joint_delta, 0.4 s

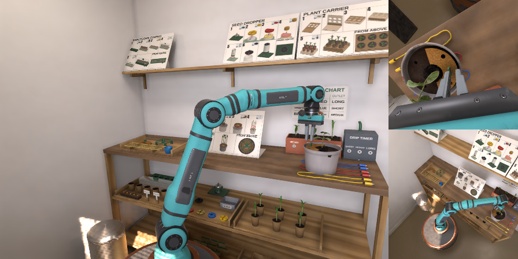R joints 47 16 73 -3 94 -32, 564 -551 161, -8 2 -100, 26 97 0, 13. Base. Camera -769 -604 501, 86 46 -22, 47 -88 -5

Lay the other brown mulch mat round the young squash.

R485483503501515514500 B500500500
